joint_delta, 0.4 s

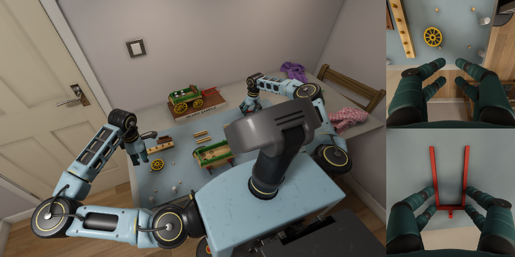R joints 98 35 -124 53 -65 72 110, 602 -337 825, 0 0 -100, 14 99 0, 50, tips 19 -34 131, 19 32 131, -19 33 131, -19 -34 131. L joints 113 73 -98 118 -78 99 -136, 402 296 985, 0 0 -100, -100 2 0, 15, tips 19 15 131, 19 -16 131, -19 -16 131, -19 16 131. Torso joints 625. Base. Camera -100 190 1629, 66 -16 -74, -33 -94 -8

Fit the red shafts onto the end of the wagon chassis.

R537527496588481498556497t500501499i500499500m500497500r500503500 L500500500501500500500500t500501500m500500500r500500500 B500500500
